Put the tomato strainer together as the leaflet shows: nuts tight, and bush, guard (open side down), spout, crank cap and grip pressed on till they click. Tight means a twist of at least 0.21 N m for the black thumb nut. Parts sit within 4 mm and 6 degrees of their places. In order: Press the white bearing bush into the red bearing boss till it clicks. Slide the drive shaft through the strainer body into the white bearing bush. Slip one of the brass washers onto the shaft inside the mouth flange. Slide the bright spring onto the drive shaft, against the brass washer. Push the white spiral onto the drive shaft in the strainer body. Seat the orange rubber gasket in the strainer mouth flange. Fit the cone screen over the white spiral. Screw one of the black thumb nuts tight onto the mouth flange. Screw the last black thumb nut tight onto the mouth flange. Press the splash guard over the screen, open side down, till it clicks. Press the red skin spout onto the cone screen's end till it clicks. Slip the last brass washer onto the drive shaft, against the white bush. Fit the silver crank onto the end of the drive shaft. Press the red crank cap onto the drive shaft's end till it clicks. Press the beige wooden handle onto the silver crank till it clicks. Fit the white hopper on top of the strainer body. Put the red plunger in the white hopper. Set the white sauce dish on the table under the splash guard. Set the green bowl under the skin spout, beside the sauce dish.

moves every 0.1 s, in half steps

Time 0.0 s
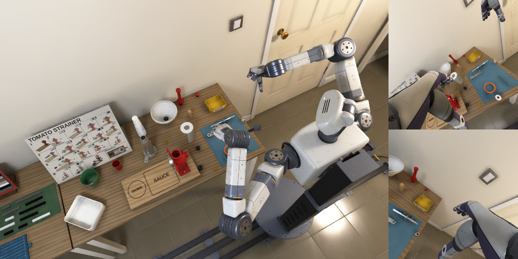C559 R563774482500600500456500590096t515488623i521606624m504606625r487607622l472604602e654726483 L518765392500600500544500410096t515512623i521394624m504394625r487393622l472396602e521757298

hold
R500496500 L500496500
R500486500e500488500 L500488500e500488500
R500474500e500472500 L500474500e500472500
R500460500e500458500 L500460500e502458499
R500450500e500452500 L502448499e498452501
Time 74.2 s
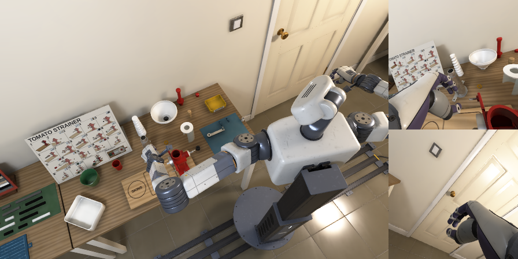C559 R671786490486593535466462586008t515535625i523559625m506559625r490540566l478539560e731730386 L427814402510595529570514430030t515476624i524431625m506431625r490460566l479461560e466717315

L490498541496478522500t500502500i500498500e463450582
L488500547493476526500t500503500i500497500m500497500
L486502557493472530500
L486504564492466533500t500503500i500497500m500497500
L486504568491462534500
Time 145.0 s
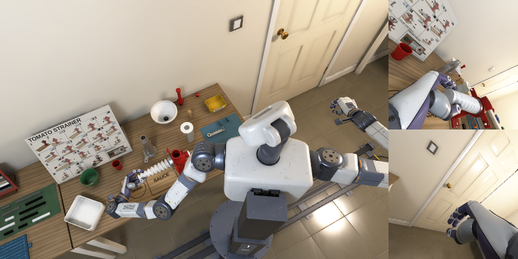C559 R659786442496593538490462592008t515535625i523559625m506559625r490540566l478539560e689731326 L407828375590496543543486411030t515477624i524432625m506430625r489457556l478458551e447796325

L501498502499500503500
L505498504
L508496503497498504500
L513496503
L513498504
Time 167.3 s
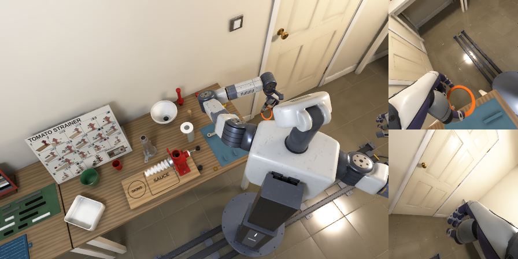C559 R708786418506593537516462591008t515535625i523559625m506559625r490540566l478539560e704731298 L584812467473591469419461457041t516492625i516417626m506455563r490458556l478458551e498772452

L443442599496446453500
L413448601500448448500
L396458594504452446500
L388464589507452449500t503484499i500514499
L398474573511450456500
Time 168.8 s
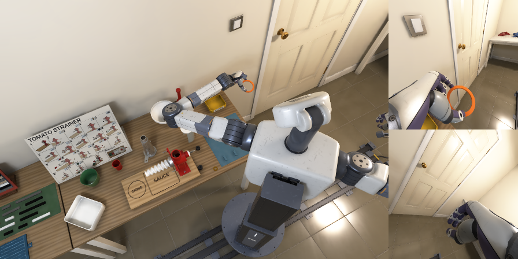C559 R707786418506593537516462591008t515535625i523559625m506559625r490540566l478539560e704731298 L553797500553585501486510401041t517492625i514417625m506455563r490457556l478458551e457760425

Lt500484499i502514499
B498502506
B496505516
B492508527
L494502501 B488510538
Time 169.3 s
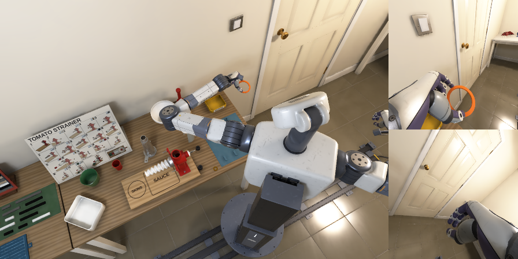C559 R703786423505593537512462592008t515535625i523559625m506559625r490540566l478539560e704731303 L545797498552585503490509401041t516492625i515417626m506455563r490457556l478458551e452760419

B485514549
B483518558
B482520564
B481523571
B481527576
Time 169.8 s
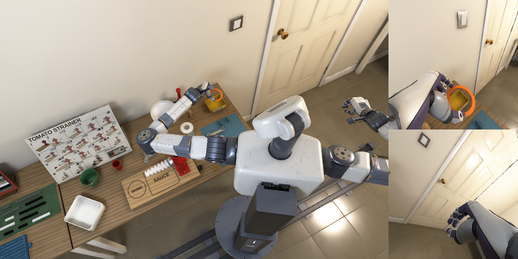C559 R670786444496593538492462592008t515535625i523559625m506559625r490540566l478539560e698731327 L500797483551585514511510401041t516492625i515417626m506455563r490457556l478458551e427760386

B481529580
B482530580
B484532581
B487532579
B489531576
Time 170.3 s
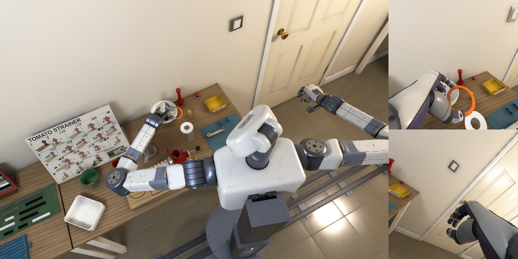C559 R617786464486593535465462586008t515535625i523559625m506559625r490540566l478539560e678731360 L443797452545585528540510409041t516492625i515417626m506455563r490457556l478458551e401760338

B492528570
B494526563
B496522555
B497519546
B499514535
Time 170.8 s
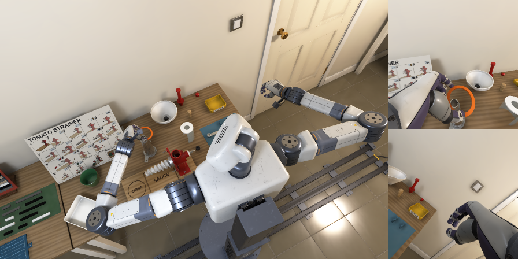C559 R573786472479593531447462576008t515535625i523559625m506559625r490540566l478539560e656731384 L406797421537585538559510420041t516492625i515417626m506455563r490457556l478458551e391760301

B500510524
B500505514
hold
hold
hold
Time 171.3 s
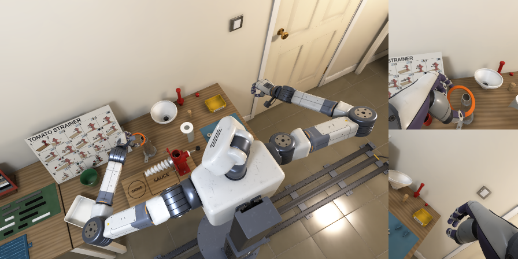C559 R564786473477593530444462574008t515535625i523559625m506559625r490540566l478539560e650731389 L399797414535585539563510423041t516492625i515417626m506455563r490457556l478458551e390760293

hold
hold
L498480505501494497500
L500466513501486493500
L502490526500468487500
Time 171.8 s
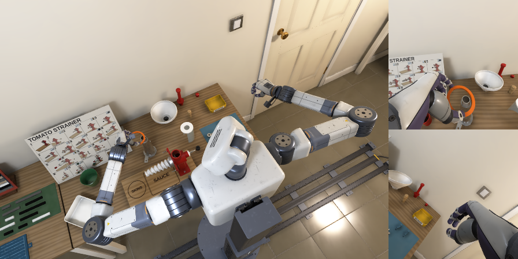C559 R564786473477593530444462573008t515535625i523559625m506559625r490540566l478539560e650731389 L399794415535584541566509426041t516492625i515417626m506455563r490457556l478458551e390760294

L504534534498452479500
L507564535498440470500
L504568525496436466500
L500558504491436462500
L496544479489442456500
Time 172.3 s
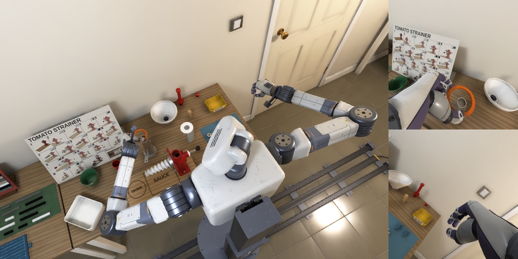C559 R564786473477593530444462574008t515535625i523559625m506559625r490540566l478539560e650731389 L400806422533577554592486464041t516492625i515417626m506455563r490457556l478458551e398780304

L490526449486448451500
L486514424485454445500
L482504404489462440500e491460421
L483504392497468438500
L490508397504474442500
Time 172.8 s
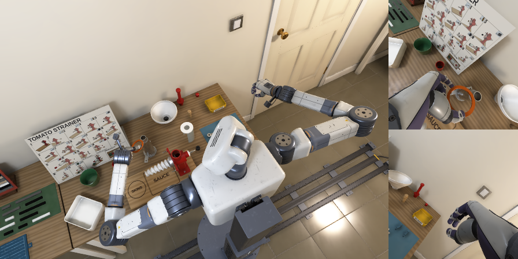C559 R564786473477593530444462573008t515535625i523559625m506559625r490540566l478539560e650730389 L397809404545564563581442501041t516492625i515417626m506455563r490457556l478458551e399776291

L496518410511480447500
L503528419521480449500e553498398
L504540421528480450500e583532403
L509552421533478447500
L513564421538476447500
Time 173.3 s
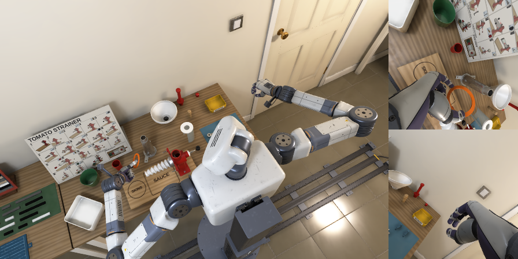C559 R564786473477593530444462573008t515535625i523559625m506559625r490540566l478539560e650731389 L398815384554528580547412499041t516492625i515417626m506455563r490457556l478458551e413778267

L519572427541472445500
L524574438540472448500
L536558461533478458500t500484498i501514498
L545538486522486473500t499507500i499491500m500501512r500502510l501503509
L500500500500500500500t498510501
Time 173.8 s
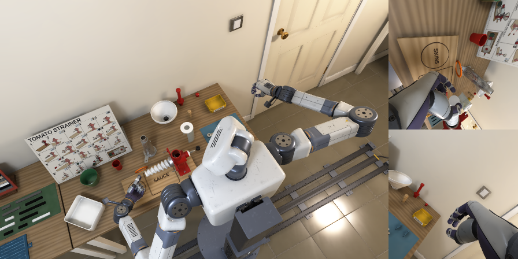C559 R564786473477593530444462573008t515535625i523559625m506559625r490540566l478539560e650731389 L404828371539485591513403478019t516477624i516430624m506456565r490458558l478459553e442793260

L481490503t499510501i499489501m500500509
hold
hold
hold
hold
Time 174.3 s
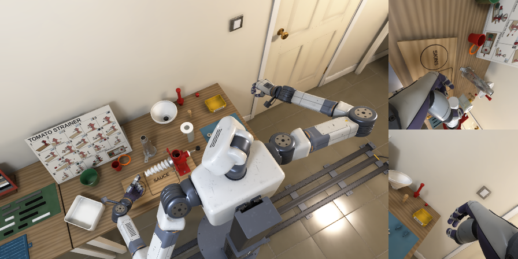C559 R564786473477593530444462573008t515535625i523559625m506559625r490540566l478539560e650731389 L402827372541489590516403481034t515487625i515419625m506456574r490459566l479461560e439791260

hold
hold
hold
Lt500503500i500496501
Lt500510501i500491501
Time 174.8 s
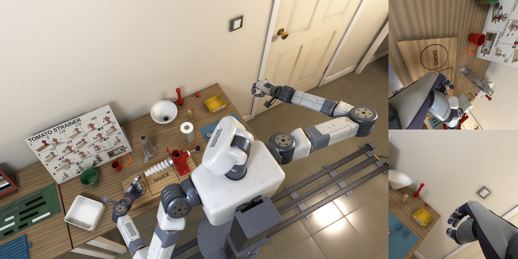C559 R564786473477593530444462573008t515535625i523559625m506559625r490540566l478539560e650731389 L402827372541489590516403481035t515488625i515418626m506456574r490459566l479461560e439791260

Lt500517500i500482500
Lt500517499i500483498
Lt500513498
Lt500510498i500494498
Lt500506499
